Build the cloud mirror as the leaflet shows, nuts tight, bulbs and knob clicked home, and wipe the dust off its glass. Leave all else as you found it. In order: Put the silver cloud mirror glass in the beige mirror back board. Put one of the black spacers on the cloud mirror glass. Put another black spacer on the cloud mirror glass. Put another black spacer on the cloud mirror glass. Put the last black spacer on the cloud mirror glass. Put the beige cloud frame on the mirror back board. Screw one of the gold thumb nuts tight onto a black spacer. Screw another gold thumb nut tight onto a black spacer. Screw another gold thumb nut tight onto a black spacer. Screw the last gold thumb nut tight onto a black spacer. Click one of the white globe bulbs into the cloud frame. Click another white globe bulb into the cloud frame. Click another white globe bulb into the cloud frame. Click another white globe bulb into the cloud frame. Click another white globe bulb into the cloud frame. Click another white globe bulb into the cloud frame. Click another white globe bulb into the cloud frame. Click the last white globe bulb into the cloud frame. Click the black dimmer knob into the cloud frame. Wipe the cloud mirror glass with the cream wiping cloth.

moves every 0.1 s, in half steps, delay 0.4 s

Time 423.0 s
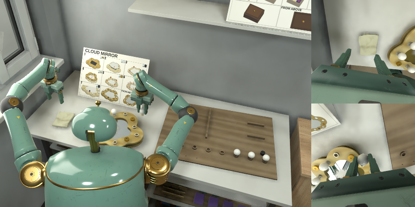C540 R486769546501600499592499462030e541736505 L371761557501600500591499460070e352711487

R473514514
R490514507
R500508502
hold
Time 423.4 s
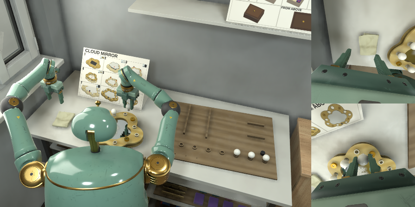C540 R468769555501600499592499462030e521734511 L371761557501600500591499460070e352711487

hold
hold
hold
hold
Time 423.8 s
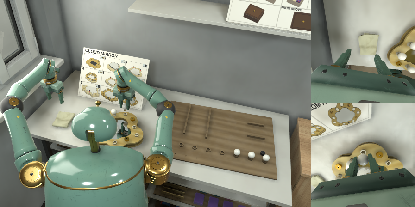C540 R464772557500600500592500462030e518735512 L371761557501600500591499460070e352711487

R498504498
R498510498
R498514498
R500516498
R500514498
R500512500
R500510500
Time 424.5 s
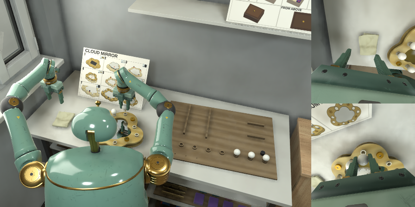C540 R464773557500600500592500462030e518736512 L371761557501600500591499460070e352711487

R502508498
R502506498
R500506498
hold
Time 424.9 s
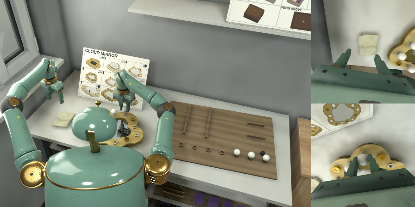C540 R464777557500600500592500462030e518739513 L371761557501600500591499460070e352711487

hold
hold
hold
R500502498
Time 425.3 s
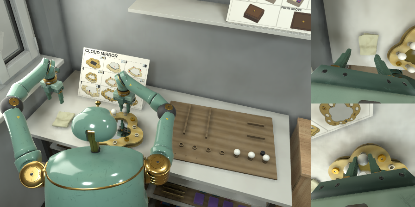C540 R464779557500600500592500462030e519740513 L371761557501600500591499460070e352711487

R500506498
R500508498
R502506498
R500508500
R500508500
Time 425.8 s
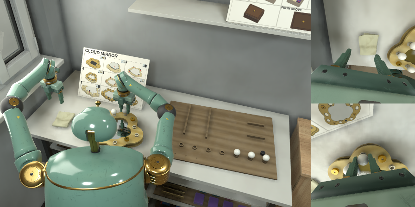C540 R464779557500600500592500462030e519740513 L371761557501600500591499460070e352711487

R500510500
hold
hold
R500504500
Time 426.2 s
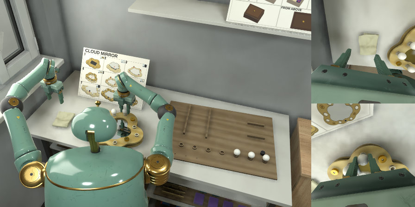C540 R464780557500600500592500462030e519741513 L371760557501600500591499460070e352711487

R500500500
R500496500
R500494500
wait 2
R500494498
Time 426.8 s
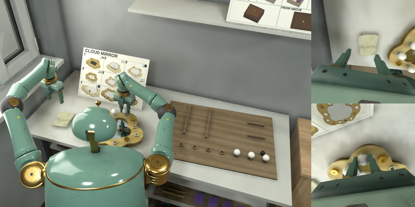C540 R464780557500600500592500462030e519741513 L371761557501600500591499460070e352711487

hold
hold
R500496498500500500514
R500498498500500500512
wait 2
R500492500
R500482498
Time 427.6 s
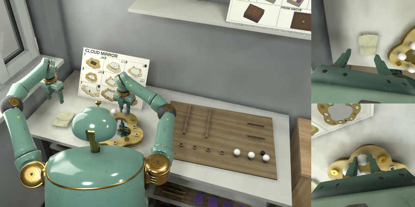C540 R464779557500600500592500462043e519740513 L371761557501600500591499460070e352711487

R500474498
R502466498
R506458496
R515458491
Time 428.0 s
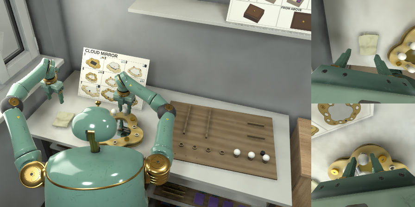C540 R464778557500600500592500462042e519739513 L371761557501600500592499460070e352711487

R547474477
R580490464500500500504e585508482
R597500457
R599502455500500500497
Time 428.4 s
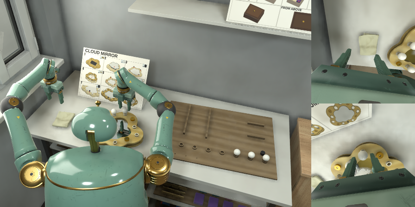C540 R465771556500600500592500462042e519734512 L371761557501600500591499460070e352711487

R597500453
R597500453498500498500
R597502453
R597502453
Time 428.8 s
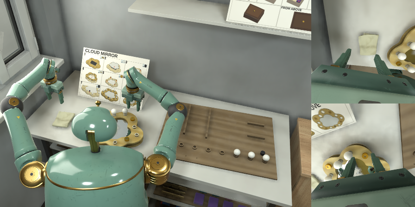C540 R479769550500600500592500462046e534735508 L372761557501600500591499460070e352711487

R595502455
R595504453498500500504
R595504453
R597502453500500498497
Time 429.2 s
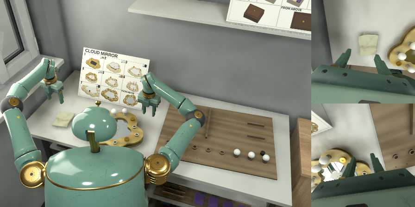C540 R500769540500600501592500462043e554737497 L371761557501600500591499460070e352711487

R597502453
R597502453
R597502455498500500500
R595502455
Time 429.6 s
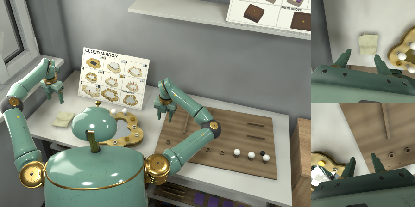C540 R521770531500600500592500462047e570738482 L371761557501600500591499460070e352711487

R597502455
R597504455500500498505
R599504453
R599502453
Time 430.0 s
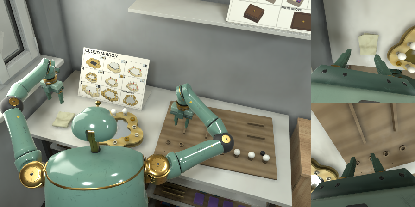C540 R542771521500600500592500462044e580741464 L371761557501600500591499460070e352711487

R597504453498500498497
R597506453
R597504453e502496444 Le500502500
R599502455
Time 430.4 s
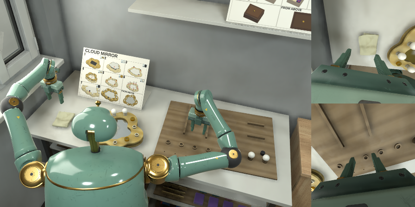C540 R563771511500600501592500462049e585745448 L371761557501600500591499460070e352711487

R599502455e497476452
R593504455
R580512462e496476464
R562524472502500498504
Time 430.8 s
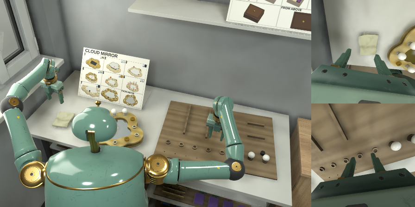C540 R584772501500600500592500462046e586747435 L371761557501600500591499460070e352711487

R535534484
R512538495500502500497
R502534500
R500526498
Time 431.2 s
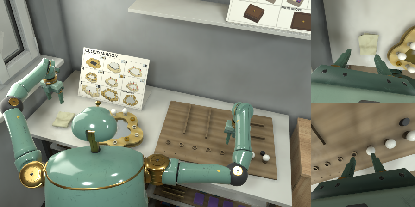C540 R603774492500600500592500462046e585743426 L371761557501600500591499460070e352711487

R500522498
R500516498
R500510500
R500506498
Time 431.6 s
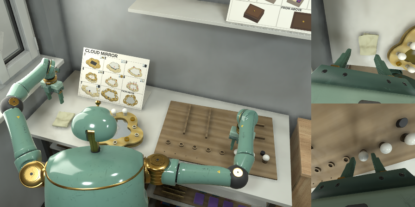C540 R608782490500600500592500461047e585744424 L371761557501600500592499460070e352711487

hold
R500500500
hold
hold
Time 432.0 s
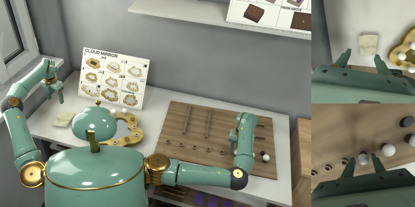C540 R608786490500600500592500461047e585745423 L371761557501600500591499460070e352711487

hold
R500498498500500500492
hold
hold
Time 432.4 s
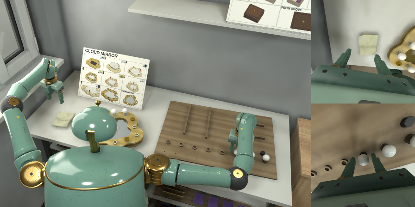C540 R608786490500600500592500461047e585745423 L371761557501600500591499460070e352711487

hold
R500500500500500500495
hold
R500498498500500500489
R500498498
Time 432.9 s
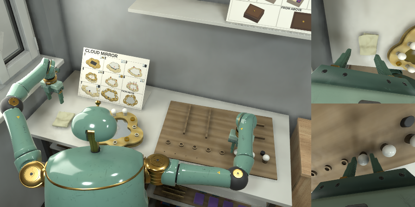C540 R608786490500600500592500461039e585745423 L371761557501600500591499460070e352711487

hold
hold
hold
hold
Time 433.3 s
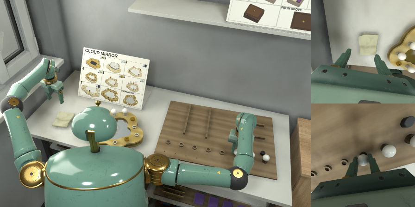C540 R608786490500600500592500461030e585745423 L371761557501600500591499460070e352711487

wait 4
R500494498
R500490498
R500484500
R500480500
R500470498
R500462498
R498454500
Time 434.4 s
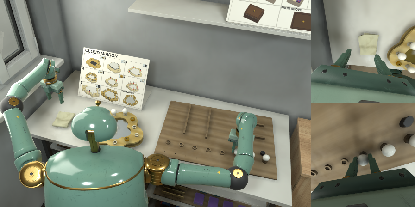C540 R608785490500600500592500461030e585744423 L371761557501600500591499460070e352711487

R494450502
R472452502e496472500
R446460502
R420476506e495482490
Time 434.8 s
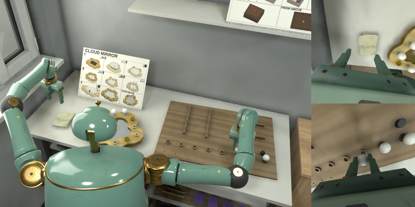C540 R608779490500600500592500461030e585742424 L371761557501600500591499460070e352711487

R406492508
R400500507
R398500505
R398500505
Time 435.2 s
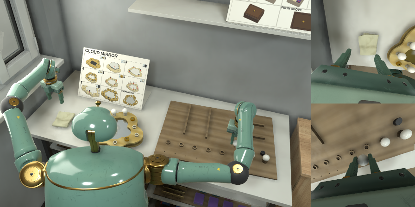C540 R602769491500600500592499461030e584737425 L371761557501600500591499460070e352711487

R396500507e506520532
R394500507
R394500507
R396500505
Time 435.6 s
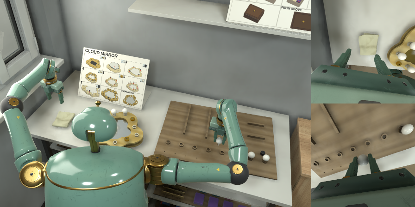C540 R581768493501600500592499461030e584737425 L371761557501600500591499460070e352711487

R396502505
R396502507
R396500509e485518601
R396498509e475508606
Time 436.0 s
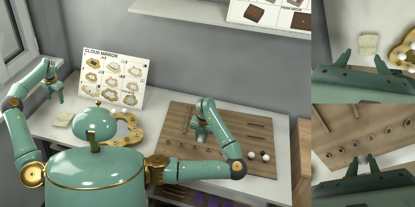C540 R558768494501600500592499461030e585741434 L371761557501600500591499460070e352711487

R394498507e465498607
R396500507e457492603
R398498507e449486600
R398498507e439486598
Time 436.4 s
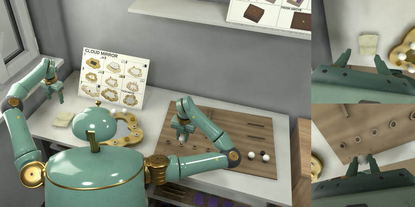C540 R536769496501600500592499461030e584746453 L371761557501600500592499460070e352711487

R396500507
R394500507
R394498509e410486584
R394498509
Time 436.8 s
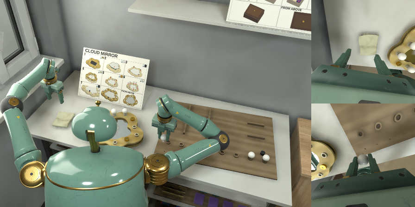C540 R513769498501600500592499461030e575744475 L371761557501600500592499460070e352711487

R396498507
R396500507
R396500507
R402498509
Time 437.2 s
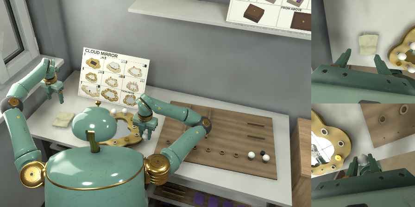C540 R491769500501600499592499461030e557742496 L371761557501600500592499460070e352711487

R414500508
R440506506
R466514502
R486514501
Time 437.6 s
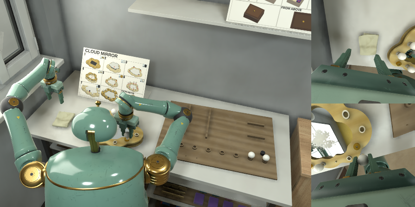C540 R466769502501600499592499461030e530740510 L371761557501600500591499460070e352711487

R496508500
hold
R500500498
hold
